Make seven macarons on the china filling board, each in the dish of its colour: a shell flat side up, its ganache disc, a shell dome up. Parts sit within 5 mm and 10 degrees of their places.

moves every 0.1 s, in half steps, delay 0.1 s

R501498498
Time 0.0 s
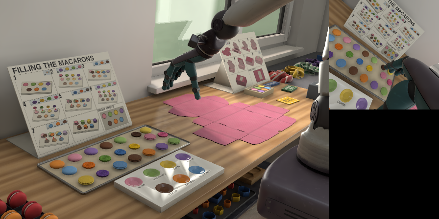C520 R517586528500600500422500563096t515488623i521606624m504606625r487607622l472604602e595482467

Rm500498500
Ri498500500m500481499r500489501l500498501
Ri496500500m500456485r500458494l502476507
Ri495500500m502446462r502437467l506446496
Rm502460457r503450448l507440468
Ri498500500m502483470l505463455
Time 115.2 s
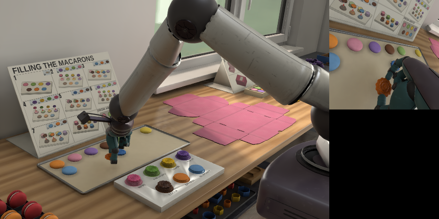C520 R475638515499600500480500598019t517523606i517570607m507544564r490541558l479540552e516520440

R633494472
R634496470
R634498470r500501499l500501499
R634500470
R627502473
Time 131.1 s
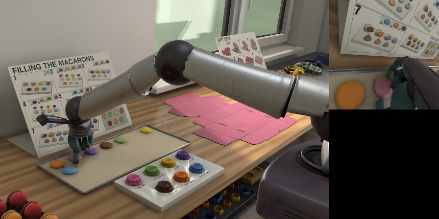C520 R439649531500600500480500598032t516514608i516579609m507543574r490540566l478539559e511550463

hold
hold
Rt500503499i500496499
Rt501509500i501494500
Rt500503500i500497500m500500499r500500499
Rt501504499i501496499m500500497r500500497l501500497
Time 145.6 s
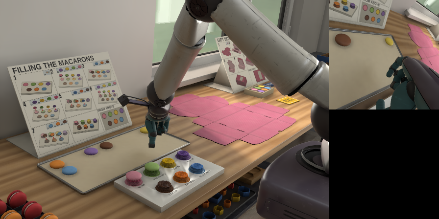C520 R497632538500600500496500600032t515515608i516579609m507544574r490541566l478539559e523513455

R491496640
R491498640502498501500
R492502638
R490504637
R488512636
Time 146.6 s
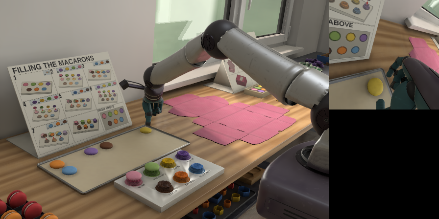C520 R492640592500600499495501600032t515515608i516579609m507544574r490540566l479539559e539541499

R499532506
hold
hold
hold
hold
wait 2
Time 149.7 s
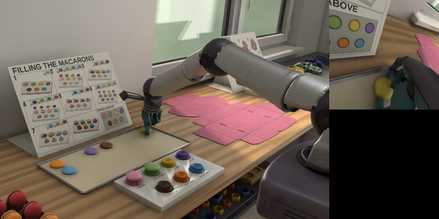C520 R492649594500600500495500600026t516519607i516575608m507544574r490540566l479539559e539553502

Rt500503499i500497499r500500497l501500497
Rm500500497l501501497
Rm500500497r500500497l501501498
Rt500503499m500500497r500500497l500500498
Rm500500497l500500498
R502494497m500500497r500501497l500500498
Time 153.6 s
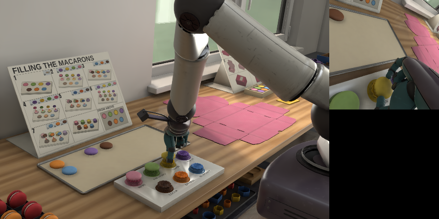C520 R512639524500600500498500600024t517520607i516574607m507544566r490542558l478541553e518517444

R504510500t500503499m500500501
R504510500
R503508499
R501506498
hold
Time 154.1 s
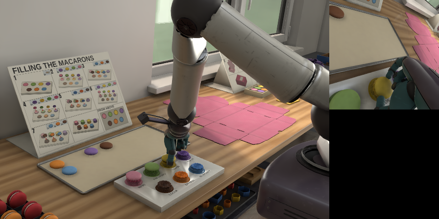C520 R512641524500600500498500600024t517520607i516574607m507544567r490542559l478541554e516519443

hold
R502500501
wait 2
Rt500502500i500498500
Rt500501500i500499500
Rt500498500i500502500
Rt499496500i500504500
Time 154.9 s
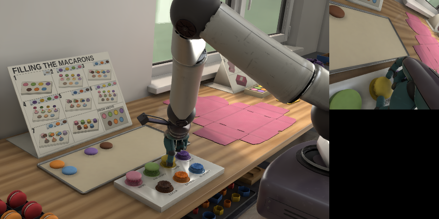C520 R512642524500600500498500600025t517519607i516575608m507544567r490542559l478541554e516520443

Rt499495501i499504501
Rm500500501r500500501l500500501
Rm500500504r500498503l501498503
Ri500501500m500500506r500498504l501499504
R502494501l501499504
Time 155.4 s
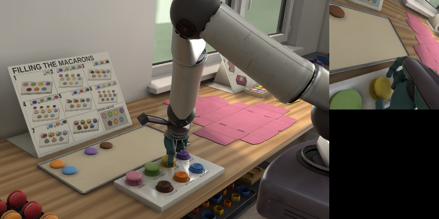C520 R512642524500600500498500600032t516514608i516578609m507544569r490541561l478540556e516520443

R502480501m500500503r500500502l500500502
R492466505m500500502r500500502l500500502
R472454511r500500502
R443454519r500500502
R414462529
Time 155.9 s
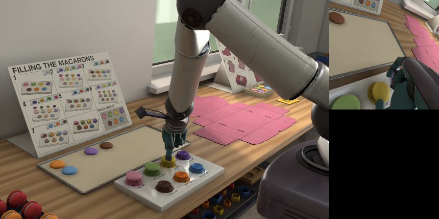C520 R508635526500600500498500600032t516514608i516579609m507544574r490540565l478540559e520514445

R393474535500502500500e511498542
R381484536e501516548
R378492537e491532549
R378496537e485544547
R378500537e480556547
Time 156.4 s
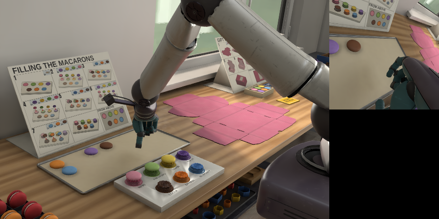C520 R486632533500600500499500600032t516514608i516579609m507544574r490540566l478540559e521515453

R378504537e477568549
R380510538502500501500e475580548
R382518538
R393532532502502501500
R419548525
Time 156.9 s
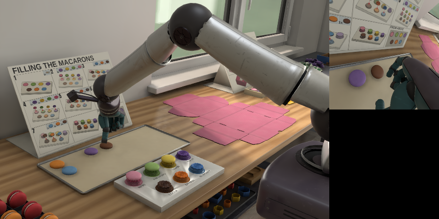C520 R459634541501600500499500600032t516514608i516579609m507544574r490540566l478540559e516529463

R447556517
R474552507
R491536504
R500520500
hold
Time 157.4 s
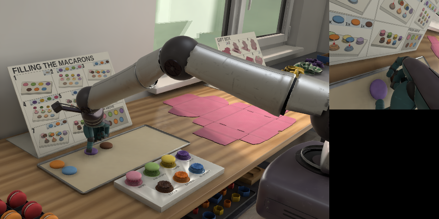C520 R450645544501600500500500600032t516514608i516579609m507544574r490540566l478540559e513548468

hold
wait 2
R502502501
R502506501
R502510501
R502510501
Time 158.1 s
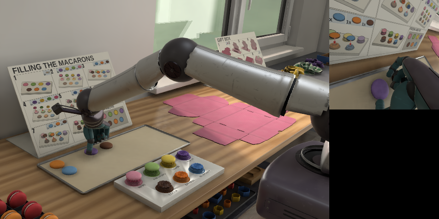C520 R450646544500600501500499600032t516514608i516579609m507544574r490540566l478540559e513549468

R502510501
R503512499
R503512499
R503510499
hold
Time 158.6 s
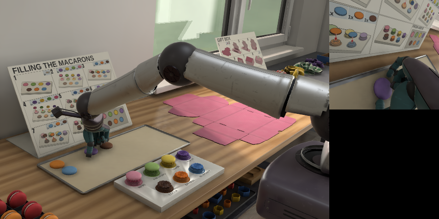C520 R449649544500600501500499600032t516514608i516579609m507544574r490540566l478540559e512551468

hold
Rt500503499i500496499
Rt501509500i501494500
Rt500503500i500497500m500500499r500500499l500500499
Rt500504499i500497499m500500497r500500497l500500497
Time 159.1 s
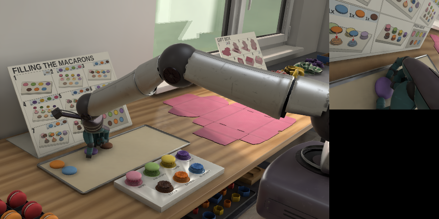C520 R449649544500600501500499600026t516519607i516575608m507544574r490540566l478540559e512552469

Rt500503499i500496499
Rm500500497r500500497
Rm500500497r500500497l501501498
Rm500500497l501501498
Rt500503499m500500497r500501497l501501498
R504490500m500500497l500500498
R506476499
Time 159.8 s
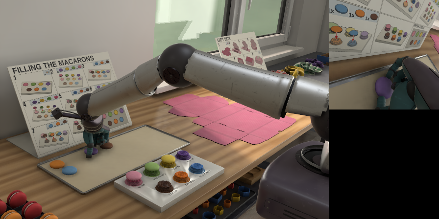C520 R449649544500600501500499600024t516520607i516574607m507544568r490540560l479541555e512552468

R517454499
R536438499
R570438497
R605450494
R630468491
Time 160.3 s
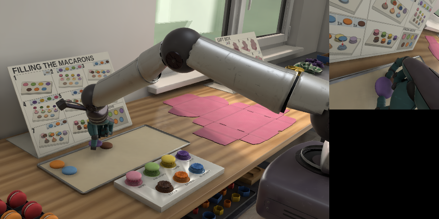C520 R454641543500600501500499600024t516520606i516574608m507544566r490541559l478540553e514541466

R640478491
R643486490
R643490490
R645494491
R645496494i501496499r500501499
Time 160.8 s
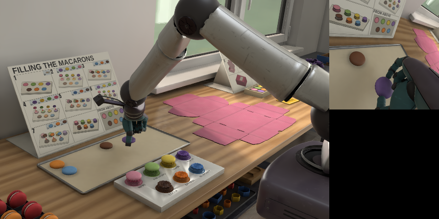C520 R483636541500600501500499600024t516520606i516574608m507544566r490541559l478540553e519522460

R644498493
R642500492
R628504490
R611508491498500499500
R581512494
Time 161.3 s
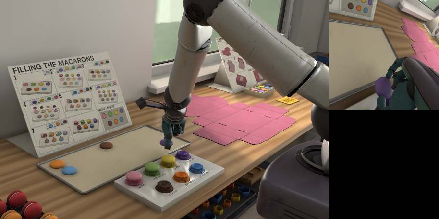C520 R513636540500600501500499600024t516520606i517574608m507544566r490542558l478540553e523515457

R554516496
R530514497
hold
hold
hold
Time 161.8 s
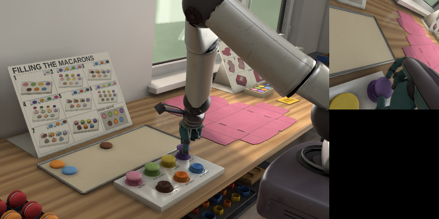C520 R524639539500600500500500600024t516520606i517574608m507544566r490542558l478540553e522517458

hold
R502504501t501503500i500497499
R502508501
R502512501r500500501
R503514499m500500501
R503512499
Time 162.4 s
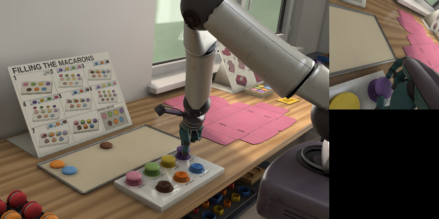C520 R524641539501600500500500600024t517520607i516574608m507544566r490542559l478540553e521518459

R502508501501500503500i500498499l500500501
R502504501
hold
hold
hold
Rt500501500i500498500
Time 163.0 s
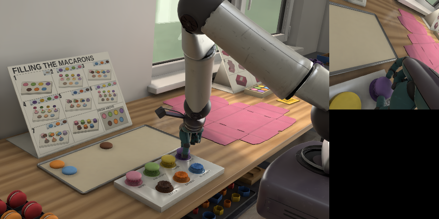C520 R524642539500600500500500600024t517520607i516574608m507544567r490542559l478540554e520520459

Rt500501500i500499500
Rt500498500i500502500
Rt499496500i500504500
Rt499496501i499504502
Rt499496501i499503501m500500501r500500501l500500501
Rt500498501m500500504r500498503l501499502
Rm500500505r500498503l501498503
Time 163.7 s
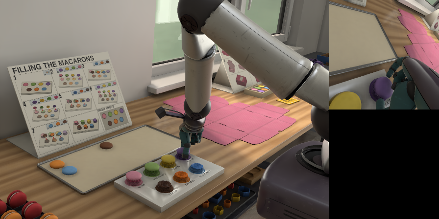C520 R524642539500600500500500600032t516515608i516579609m507544567r490542560l478540555e520520459

R501494498m500500505r500498503l501499504
R500480500r500500502l500500502
R492466502m500500502r500500502l500500502
R471456508r500500502
R441456515r500500502
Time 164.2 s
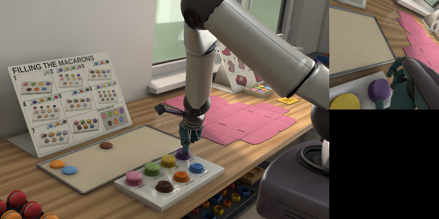C520 R523638539500600500500500600032t516514608i516579609m507544573r490540564l479539559e521517459

R410464524
R389474530r500501501e517492529
R378484533e508510536
R377490534
R376494533
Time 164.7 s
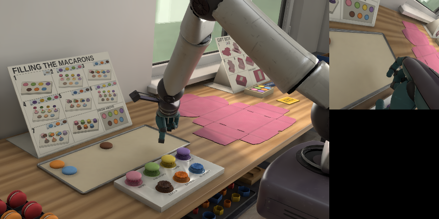C520 R502632545500600500500500600032t516514608i516579609m507544574r490540566l479539559e526513462

R376498533
R374504532
R375510531500500500500
R378518530
R390530528
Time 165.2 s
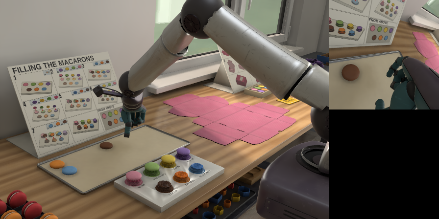C520 R475633552500600500500500600032t516514608i516579609m507544574r490540566l479539559e523524470

R416546521
R445556513
R474552507
R491538504
R499520502
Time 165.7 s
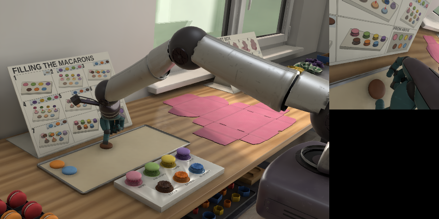C520 R460643556501600500500500600032t516514608i516579609m507544574r490540566l479539559e518543476

hold
hold
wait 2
R503502499
R502504501
R502508501
